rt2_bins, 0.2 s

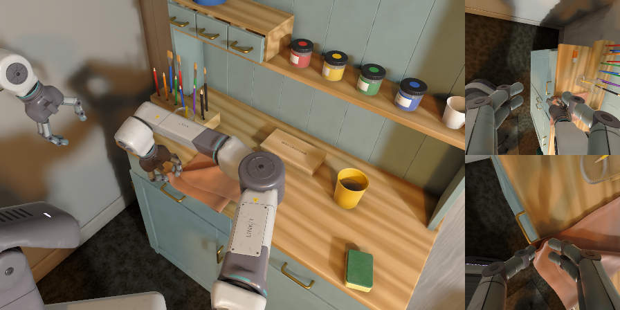R 697 -162 850, 21 -31 -93, 37 -85 37, 17, tips 0 -18 146, 12 17 146, -12 16 146. L 700 76 1069, 24 -25 -94, 66 -67 35, 61, tips 0 39 145, 12 -38 147, -12 -39 147. Camera -78 -240 1727, 68 -11 -72, -14 -99 2

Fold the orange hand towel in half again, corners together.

0 128 129 128 128 128 128 219 128 128 128 128 128 128 128 128 128 128 128 128 128 128 128 133 128 128 128 128 128 128 128 128 128
